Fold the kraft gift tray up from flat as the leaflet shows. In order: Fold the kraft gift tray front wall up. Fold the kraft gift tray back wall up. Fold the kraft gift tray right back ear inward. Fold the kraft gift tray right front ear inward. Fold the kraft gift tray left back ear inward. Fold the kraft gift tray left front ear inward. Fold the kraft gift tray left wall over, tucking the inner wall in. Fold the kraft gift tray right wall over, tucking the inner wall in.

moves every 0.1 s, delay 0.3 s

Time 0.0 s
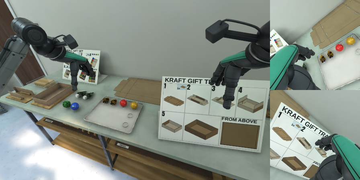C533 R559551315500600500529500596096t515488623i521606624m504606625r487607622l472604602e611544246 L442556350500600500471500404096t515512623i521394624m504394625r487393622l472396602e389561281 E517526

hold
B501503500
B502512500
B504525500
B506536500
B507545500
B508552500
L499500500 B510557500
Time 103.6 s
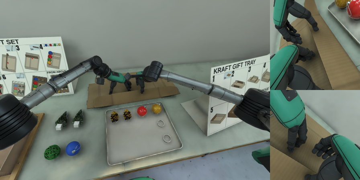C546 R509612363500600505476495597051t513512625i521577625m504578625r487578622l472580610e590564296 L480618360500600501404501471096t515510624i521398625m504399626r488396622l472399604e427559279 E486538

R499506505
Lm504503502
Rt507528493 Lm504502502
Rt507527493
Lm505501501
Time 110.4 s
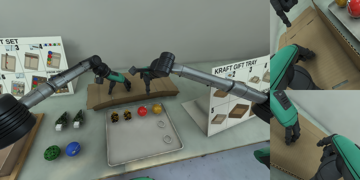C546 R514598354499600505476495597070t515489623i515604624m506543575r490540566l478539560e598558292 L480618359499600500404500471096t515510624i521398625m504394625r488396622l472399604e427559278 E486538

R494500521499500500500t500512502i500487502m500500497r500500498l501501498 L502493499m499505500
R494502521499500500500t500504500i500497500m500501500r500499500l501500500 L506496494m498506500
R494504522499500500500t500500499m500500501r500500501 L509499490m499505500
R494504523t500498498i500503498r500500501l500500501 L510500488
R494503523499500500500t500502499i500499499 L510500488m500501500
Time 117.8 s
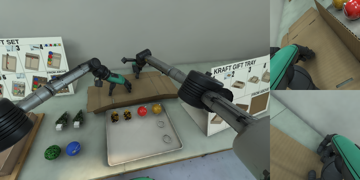C546 R502622403501600496476504597028t516517607i516577607m506544575r490540566l479539560e548559309 L480619358503600503404504473096t515511623i521397625m504396625r488396622l472399604e425561278 E486538

R500504505 Lt499494501
R500505505
hold
hold
hold
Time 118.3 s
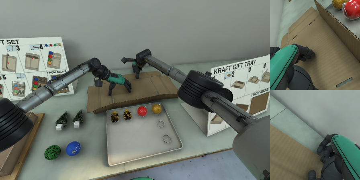C546 R502622403501600496476504597028t516517607i516577607m506544575r490540566l479539560e547559309 L480619358503600502404503473096t515511623i521397625m504396625r488396622l472399604e425561278 E486538

R501504503
R501505503
R500505503
R499505503
R500505503
R501505502
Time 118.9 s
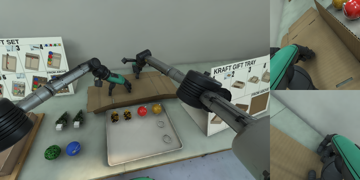C546 R502623403501600496476504597028t516517607i516577607m506544575r490540566l479539560e547559309 L480619358503600502404503473096t515511623i521397625m504396625r488396622l472399604e425561278 E486538

R501505501 Lt498495501
R501505501
R501505501
R501505500
R501506500t501499500 Lm497496500
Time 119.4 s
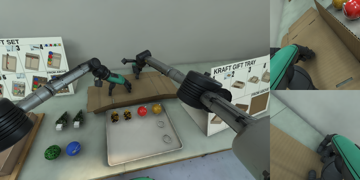C546 R502623403501600496476504597028t516517606i516577607m506544575r490540566l479539560e548559309 L480619358503600502404503473096t515511623i521397625m504396625r488396622l472399604e425561278 E486538

R502506500
hold
R501505500
Lm498495501
R501506501i500497500
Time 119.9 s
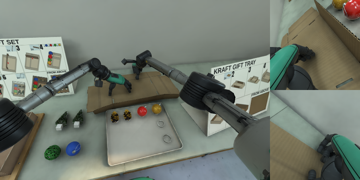C546 R503623402501600496476504597028t516518606i516578607m506544575r490540566l479539560e550560309 L480619358503600502404503473096t515512623i521397625m504397625r488396622l472399604e425561278 E486538

R501506502
Rt500499501
Ri501496500
Ri501495500 Lt499494501
hold
Rt499499500i500495499
Ri501494499 Lt499494501m498495501
R501506501
R502506499t499501500i500497500m500500499
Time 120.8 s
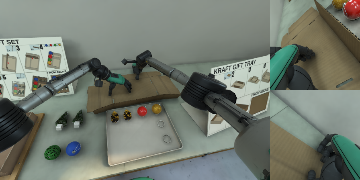C546 R503623401501600496476504597030t516517607i516579608m506544575r490540566l479539560e551560309 L480619358503600502404503473096t515511623i521397625m504396625r488396622l472399604e425561278 E486538

Rt500504499i500495499m500500498r500500499l500500499
Rt500505499m500500497r500500497l500500497
Rt500499500i500497499m500499500r500500499l501500500 L500520500
Ri500496499r500500501l500500501
Ri501495500m500500502 Lm497496501
R501506501499500500500i501494500
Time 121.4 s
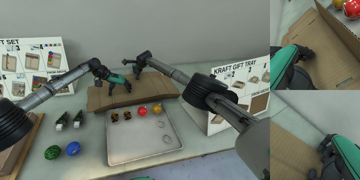C546 R503623401501600496476504597027t516520606i516580608m506544572r490540564l479539558e553561308 L480619358503600502404503473096t515511623i521397625m504396625r488396622l472399604e425561278 E486538

Ri501493499
Ri501492499
Lm497496501
R501506500i501491499
R502506499t501500500 Lm497497501
R502506498i501490499
Ri501489498 Lt498494501
Ri501487498
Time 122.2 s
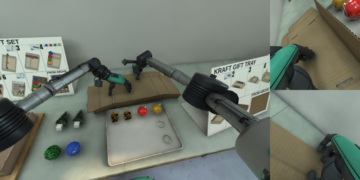C546 R503623401501600496476504597030t516517607i516581608m506544574r490540566l478539559e553561308 L480619358503600502404503473096t515511623i521397625m504396625r488396622l472399604e425561278 E486538

Ri502486497
hold
Rt499500500i502485496
Ri502484496 Lt497494501
hold
R501506499i502484495
Ri502483495
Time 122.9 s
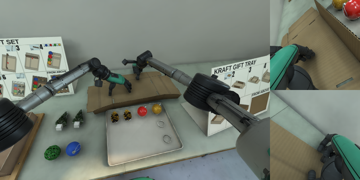C546 R503623400501600497476504597030t516517607i515581608m506544574r490540566l478539559e554561308 L481619358503600502404503473096t515511623i521397625m504396625r488396622l472399604e425561277 E486538

R501506498
R501506497i502483495 Lm496497500
Ri503482494
hold
Lm495498501
Ri503483494
Lm496499502
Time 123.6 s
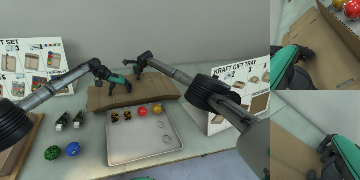C546 R504623400501600496476504597029t516517607i516578608m506544574r490540566l478539559e555561308 L481619357503600502404503473096t515512623i521397625m504395624r488396622l472399604e425561277 E486538

hold
Rt501500500 Lm496500502
Ri503483494 Lt497493501
L498520500
Lm496501502
R498506497
hold
Ri503482493 Lt496494501m496502502
hold
Lm496503502
Rt499500500 Lt496493501
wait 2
R499504497t500499500i503481493 Lm496503501
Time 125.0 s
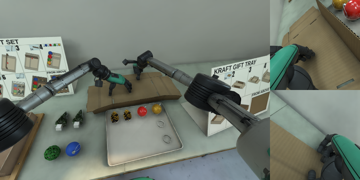C546 R504623400501600496477504597028t516517606i516578608m506544574r490540566l478539559e554561308 L481619357503600502404504473096t515512623i521397625m504395625r488396622l472399604e425561277 E486538

R499501496
R499499497
R501497501i499505502 Lm496504502
R501498503i498513504 Lm497505502
R500499503t500501500i497514505
R500498502i498509503 Lt498493501m498506502
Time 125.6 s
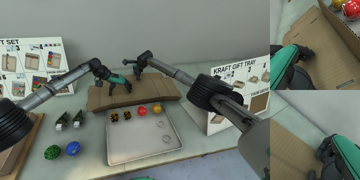C546 R504621399501600496476504597021t516517607i519561602m506544574r490540566l478539560e557561308 L481619358503600502404503473096t514512623i521397625m503394625r488396622l472399604e425561278 E486538

R500499501
R500501502 Lm498507502
Lt498494501
R500503503t500499500 Lm498508502
Lt499493501
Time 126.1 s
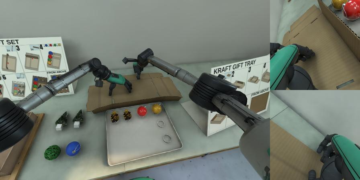C546 R504619398501600496476504597027t516518607i516576607m506544574r490540566l478539560e558561308 L481619358503600502404503473096t514512623i521397625m504394625r488396622l472399604e425561278 E486538

hold
Lm498509502
Lm498509503
hold
Lm498510503
L497518500
R499503503499500500500 L497515500498500501500m497511502
R498502504 L498511500
R497501504498500499500 L498505501498500501500m498512502
R496500503 L498500501t499495501
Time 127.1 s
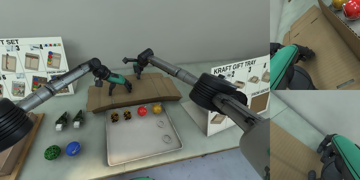C546 R504619398501600496476504597028t516517607i516576607m506544574r490540566l478539560e558561308 L481619357503600502404503474096t515511623i521397625m504394625r488396622l472399604e425561278 E486538

R495500502 L499497500499500500500m500511501
R496500502499500500500 L500495499t501502500m500507500
R496500501498500500500 L503493498t501504500m501498499
R497500501 L506495499500501501500m502492499
R498501501500500499500 L508498500t501502500m502491499
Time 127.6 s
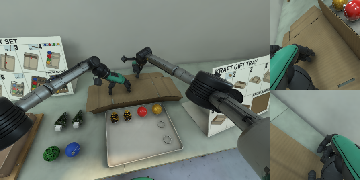C546 R502619398502600493476507597028t516517607i516576607m506544574r490540566l478539560e555559307 L480617356503600500403503474090t514506624i521397625m502405627r488396622l472399604e424560276 E486538

R498502501 L512499501
R499503501 L513500501
R499504501 L511501500
R498504501 L509503499
L506504499
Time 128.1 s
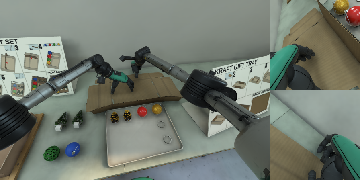C546 R501620399503600492476508597028t516517607i516576607m506544574r490540566l478539560e550558308 L485615357502600500403502475096t515510624i521397625m504397626r488396622l472399604e428559278 E486538

R499501500
L501501500
L501500500
hold
hold
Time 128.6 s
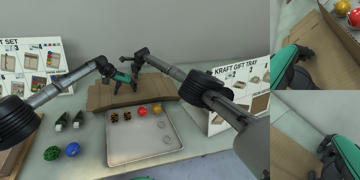C546 R500621399503600492476508597028t516517607i516576607m506544574r490540566l478539560e549558308 L488617357502600500403502475096t515510624i521397625m504397626r488396622l472399604e429560278 E486538

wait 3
L500501500
hold
hold
L500500499
hold
hold
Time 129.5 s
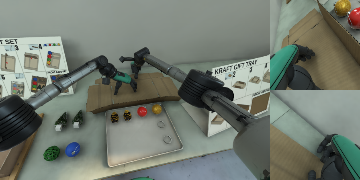C546 R500621399503600492476508597028t516517607i516576607m506544574r490540566l478539560e549558308 L488617357502600500403502475096t515510624i521397625m504397626r488396622l472399604e430560278 E486538

L500502500
L500505500
L500509500
L500512500
L499514499
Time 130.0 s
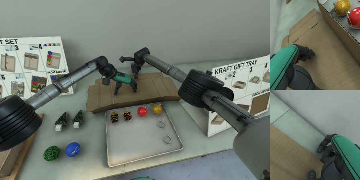C546 R500621399503600492476508597028t516517607i516576607m506544574r490540566l478539560e549558308 L488618357502600500403502475096t515510624i521397625m504397626r488396622l472399604e430560278 E486538

L499516499
L498518499t500498501m499498501
L498519499498500501500
L497520499t501496501m499496501
L497521500
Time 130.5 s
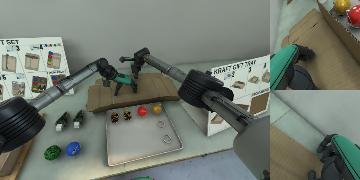C546 R500621400503600492476508597028t516517607i516576607m506544574r490540566l478539560e548558309 L489619358503600502403504475096t515513623i521397625m504398624r488396622l472399604e431561279 E486538

Lt501495502
Lt501494502m499495502
L496521501m499494502
Lt501493502
L497521500t500493502m498493502
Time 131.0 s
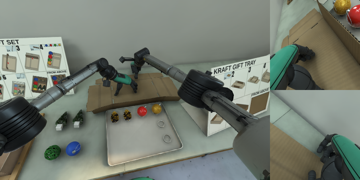C546 R500621400503600492476508597028t516517607i516576607m506544574r490540566l478539560e548558309 L489619358504600502403504475096t515513623i521397625m505399624r488396622l472399604e432561279 E486538

Lt499493502m497493502
Lt499493502
hold
Lt499494501m496493501
Lt499496500
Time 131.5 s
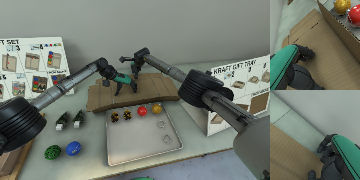C546 R500620400503600492476508597028t516517607i516576607m506544574r490540566l478539560e549558309 L489619358504600502403505475096t516511623i521397625m505398625r488396622l472399604e432561279 E486538

L497522500t498499500m496492500
L497521500t498504499
L496521500t498505499m496492500
Lt498504499m496492500
hold
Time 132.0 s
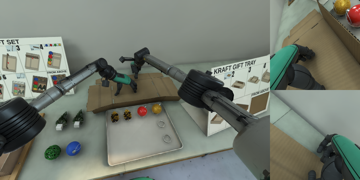C546 R500620400503600492476508597028t516517607i516576607m506544574r490540566l478539560e549558309 L489619358505600502403505475096t515510622i521397625m504397625r488396622l472399604e431562279 E486538

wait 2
R500505503 L495521501
R501507503
R500508503
R499507503 Lm498495501
R499505503
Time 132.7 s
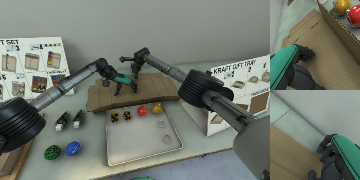C546 R500621400503600492476508597028t516517607i516576607m506544574r490540566l478539560e548559309 L488619358504600502403505475096t515512622i521397625m503395625r488396622l472399604e431561279 E486538

R500504503 Lm498496501
hold
Lm498497501
hold
R499504503 Lt497503499
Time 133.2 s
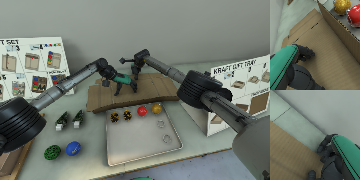C546 R501622400503600492476508597028t516517607i516576607m506544574r490540566l478539560e548559309 L489619358504600502403505475096t515512622i521397625m503394625r488396622l472399604e431561279 E486538

R500506503 Lm499498501
R500506503 Lm499498502
R500506502
Lt497502499m499499502
R500506501i500501501
R500506500 Lt497501499m499500501
R501505500
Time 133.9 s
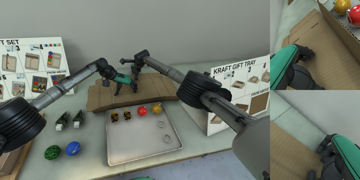C546 R500623400502600493476507597028t516517607i516576607m506544574r490540566l478539560e547559309 L488619358504600502403505475096t515512622i521397625m504394626r488396622l472399604e431561279 E486538

R501506500
R501506500i500500501 Lt497502499
R501506499 Lt497501499m499501501
R501506499
R501506499i500499501 L495522500
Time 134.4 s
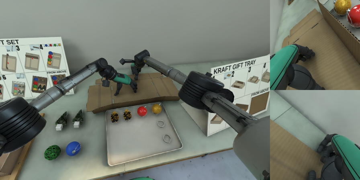C546 R500623399502600493476507597029t516517607i516578607m506544574r490540566l478539560e550560309 L489619358505600502403505475096t515512622i521397625m504395625r488396622l472399604e431562279 E486538

Lm499502502
Ri500498501
hold
Ri500497501 Lm500502502
R501506501
